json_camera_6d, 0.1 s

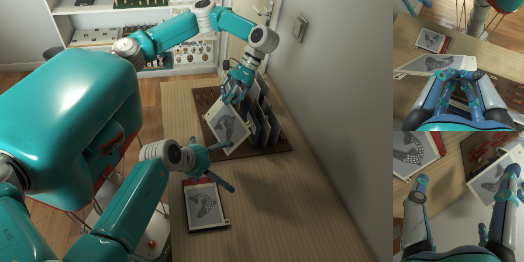R 44 87 688, 55 16 82, 63 -72 -29, 126, tips 0 -73 123, 93 0 111, 0 73 123, -96 0 109. L 102 -100 812, -45 79 42, -88 -48 -4, 2, tips 0 7 122, 8 0 123, 0 -8 123, -8 0 122. Base. Camera 1549, 0 -67 -74
{"right": {"position": [0.044, 0.087, 0.688], "rotation": [-0.545, -0.677, 0.495, 0.632, -0.720, -0.288], "gripper": 0.126, "thumb": [0.000, -0.073, 0.123], "index": [0.093, 0.000, 0.111], "middle": [0.000, 0.073, 0.123], "ring": [-0.096, 0.000, 0.109]}, "left": {"position": [0.102, -0.100, 0.812], "rotation": [-0.172, 0.383, -0.908, -0.877, -0.480, -0.037], "gripper": 0.002, "thumb": [0.000, 0.007, 0.122], "index": [0.008, 0.000, 0.123], "middle": [0.000, -0.008, 0.123], "ring": [-0.008, 0.000, 0.122]}, "base": [0.000, 0.000, 0.000]}

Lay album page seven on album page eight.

{"right": {"position": [0.044, 0.088, 0.688], "rotation": [-0.545, -0.677, 0.495, 0.632, -0.719, -0.288], "gripper": 0.126, "thumb": [0.000, -0.073, 0.123], "index": [0.096, 0.000, 0.109], "middle": [0.000, 0.073, 0.123], "ring": [-0.096, 0.000, 0.109]}, "left": {"position": [0.088, -0.057, 0.780], "rotation": [-0.090, 0.349, -0.933, -0.863, -0.495, -0.102], "gripper": 0.000, "thumb": [0.000, -0.014, 0.107], "index": [-0.025, 0.000, 0.094], "middle": [0.000, 0.025, 0.094], "ring": [0.021, 0.000, 0.097]}, "base": [0.000, 0.000, 0.000]}
